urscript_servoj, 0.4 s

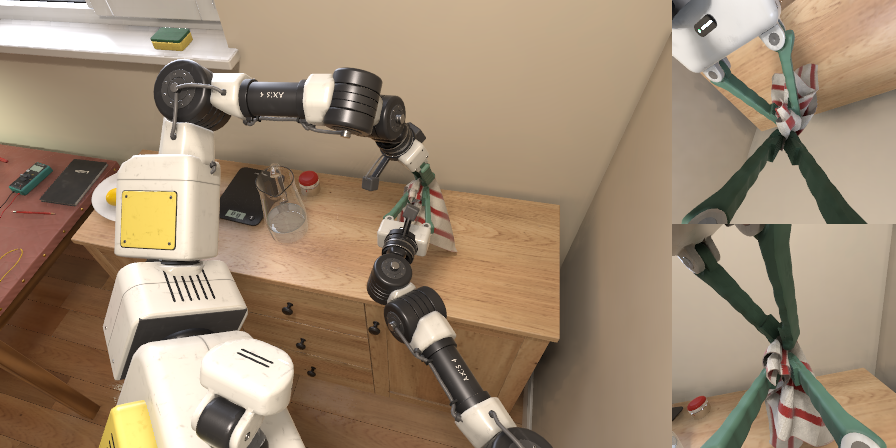R joints 114 -14 -86 79 3 -51 -103, 660 355 284, 74 67 -9, 67 -74 -1, 4. L joints 0 141 56 101 -73 15 154, 670 354 328, 47 6 -88, -13 99 0, 2. Torso joints 305. Camera 238 -212 1038, 23 60 -77, 87 -47 -11
servoj([1.9901, -0.2468, -1.4950, 1.3874, 0.0450, -0.8988, -1.8015]) # right
rq_move(246) # right
servoj([-0.0038, 2.4613, 0.9716, 1.7598, -1.2687, 0.2555, 2.6915]) # left
rq_move(251) # left
set_torso([0.305])

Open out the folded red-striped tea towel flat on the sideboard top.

rq_move(242) # right
rq_move(255) # left
